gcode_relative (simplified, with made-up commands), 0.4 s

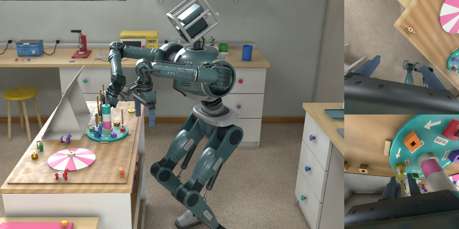R 492 -174 77, 49 -1 -87, 0 100 -1, 30. L 500 344 255, 0 0 -100, 0 -100 0, 110. Base. Camera 1171 1700 887, -47 -80 -38, -86 51 0

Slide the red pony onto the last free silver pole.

T1 G91 G1 X-0.2 Y0.3 Z62.2
